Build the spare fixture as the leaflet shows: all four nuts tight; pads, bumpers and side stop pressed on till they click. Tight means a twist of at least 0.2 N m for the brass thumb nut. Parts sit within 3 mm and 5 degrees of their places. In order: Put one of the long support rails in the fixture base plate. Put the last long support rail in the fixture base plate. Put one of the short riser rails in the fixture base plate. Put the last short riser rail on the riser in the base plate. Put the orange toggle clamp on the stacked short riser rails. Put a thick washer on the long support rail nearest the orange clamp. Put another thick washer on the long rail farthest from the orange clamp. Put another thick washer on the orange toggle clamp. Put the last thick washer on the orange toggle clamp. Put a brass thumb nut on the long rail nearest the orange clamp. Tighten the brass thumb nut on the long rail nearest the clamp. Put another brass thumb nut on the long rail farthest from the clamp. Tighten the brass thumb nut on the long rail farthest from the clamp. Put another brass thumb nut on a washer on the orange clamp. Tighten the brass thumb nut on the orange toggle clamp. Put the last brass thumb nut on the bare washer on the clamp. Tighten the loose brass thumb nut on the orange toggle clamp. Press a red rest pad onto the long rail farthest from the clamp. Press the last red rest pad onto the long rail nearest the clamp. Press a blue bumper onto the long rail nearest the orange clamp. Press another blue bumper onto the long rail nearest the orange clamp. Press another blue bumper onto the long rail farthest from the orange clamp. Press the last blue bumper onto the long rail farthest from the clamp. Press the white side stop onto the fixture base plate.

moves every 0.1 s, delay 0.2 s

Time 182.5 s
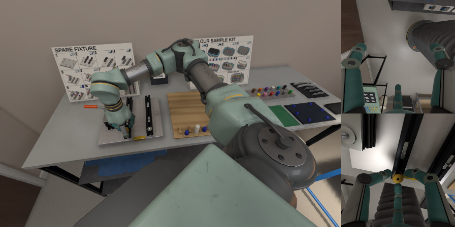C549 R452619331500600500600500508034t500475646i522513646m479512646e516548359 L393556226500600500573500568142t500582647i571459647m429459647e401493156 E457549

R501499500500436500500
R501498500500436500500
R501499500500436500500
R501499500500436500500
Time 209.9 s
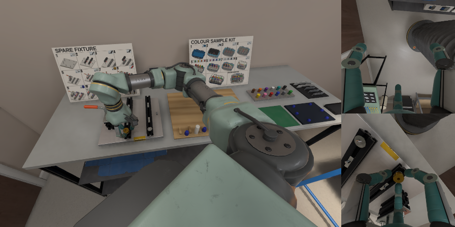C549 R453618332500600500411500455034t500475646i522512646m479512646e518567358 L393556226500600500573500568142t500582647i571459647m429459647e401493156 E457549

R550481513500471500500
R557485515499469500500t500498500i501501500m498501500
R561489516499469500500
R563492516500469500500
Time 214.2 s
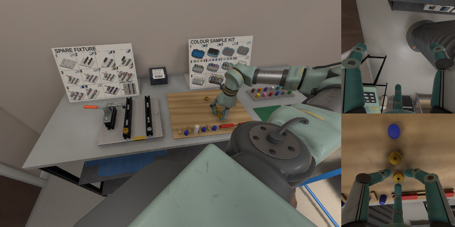C549 R569631364500600500587500451037t500473647i523513646m477513647e617549318 L393556226500600500573500568142t500582647i571459647m429459647e400493156 E457549

hold
Rt500505500i497498500m504498500
Rt500506500i496498500
Rt500506500i496498500m504498500
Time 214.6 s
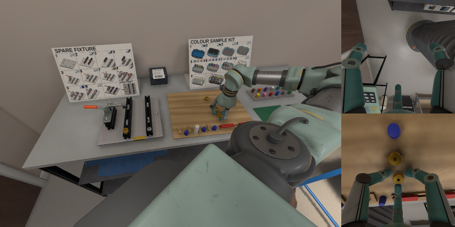C549 R569631364500600500587500451036t500474647i522513646m478513647e617549318 L393556226500600500573500568142t500582647i571459647m429459647e400493156 E457549

Rt500506500i496498500m504498500
Rt500506500i496498500m504498500
Rt500506500i496498500m504498500
Rt500502499i499499499m501499499
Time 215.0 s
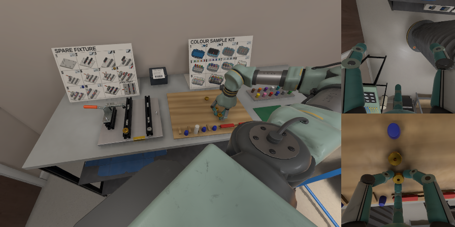C549 R569631364500600500587500451024t500481647i518510647m482511647e617549318 L393556226500600500573500568142t500582647i571459647m429459647e400493156 E457549

Rt500506496i493496496m507496496
Rt500511494i487492493m513492493
Rt500513493i484490491m516490491
hold
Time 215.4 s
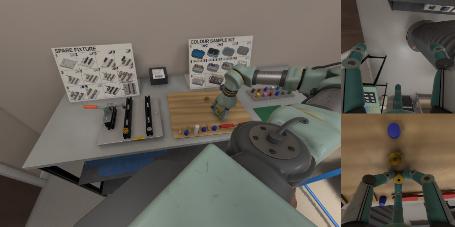C549 R569631364500600500587500451020t500484646i517510646m484510646e617549318 L393556226500600500573500568142t500582647i571459647m429459647e400493156 E457549

Rt500512494m515491492
Ri484491491
R500496499
R500493499
R500488499
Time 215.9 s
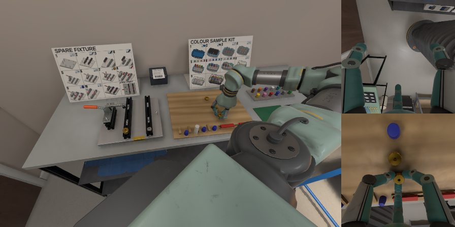C549 R569631364500600500587500451019t500484646i517509646m484509646e617549318 L393556226500600500573500568142t500582647i571459647m429459647e400493156 E457549

R500484499
R500481499
R500479499
R500482499
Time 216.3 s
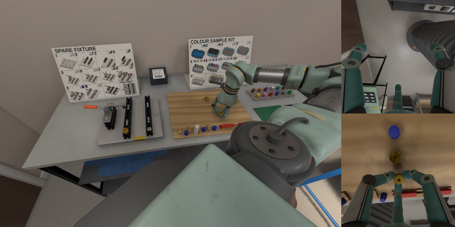C549 R569627364500600500587500451019t500484646i517509646m484509646e617548317 L393556226500600500573500568142t500582647i571459647m429459647e400493156 E457549

R500486498
hold
R500496499
hold
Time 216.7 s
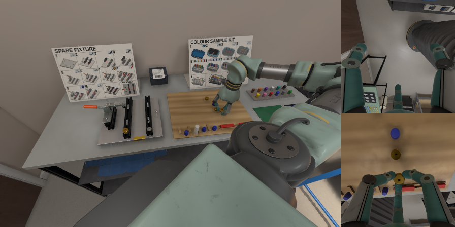C549 R568622364500600500587500451019t500484646i517509646m484509646e618547316 L393556226500600500573500568142t500582647i571459647m429459647e400493156 E457549

hold
R495491497500489499500
R487485494500477500500
R474481491500466500500e493499511
R464482488500461500500e490504517
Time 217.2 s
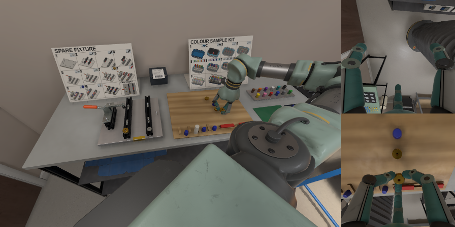C549 R567619363500600500593500463019t500484646i517509646m484509646e617546317 L393556226500600500573500568142t500582647i571459647m429459647e400493156 E457549

R454484485500458500500t500511495i483491491m515493493
R449485483500456500500
R445488482500455500500
R443490481500455500500
